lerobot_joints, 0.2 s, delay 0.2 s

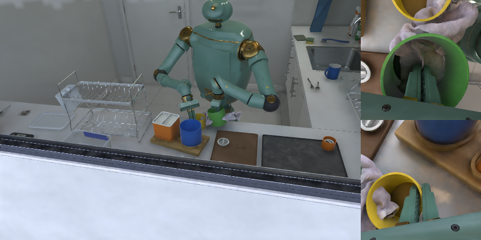R joints 50 18 -77 110 60 -78 40, 381 78 55, 24 53 -82, 91 -41 0, 7. L joints 46 48 -64 140 106 -131 60, 283 181 88, 0 0 -100, -93 -38 0, 3. Torso joints 377. Base. Camera 1330 998 994, -55 -60 -57, -70 71 -7
{"right_j1.pos": 49.8, "right_j2.pos": 18.3, "right_j3.pos": -76.8, "right_j4.pos": 109.6, "right_j5.pos": 60.1, "right_j6.pos": -78.2, "right_j7.pos": 40.3, "right_grip.pos": 6, "left_j1.pos": 45.5, "left_j2.pos": 47.8, "left_j3.pos": -64.1, "left_j4.pos": 139.6, "left_j5.pos": 106.5, "left_j6.pos": -131.3, "left_j7.pos": 60.4, "left_grip.pos": 3, "t1.pos": 377.1, "forward.pos": 0.0, "left.pos": 0.0, "turn_left.pos": 0.0}

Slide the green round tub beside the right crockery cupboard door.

{"right_j1.pos": 49.8, "right_j2.pos": 18.3, "right_j3.pos": -76.8, "right_j4.pos": 109.6, "right_j5.pos": 60.1, "right_j6.pos": -78.1, "right_j7.pos": 40.2, "right_grip.pos": 0, "left_j1.pos": 47.0, "left_j2.pos": 47.6, "left_j3.pos": -64.6, "left_j4.pos": 139.8, "left_j5.pos": 108.0, "left_j6.pos": -131.7, "left_j7.pos": 61.3, "left_grip.pos": 0, "t1.pos": 377.1, "forward.pos": 0.0, "left.pos": 0.0, "turn_left.pos": 0.0}
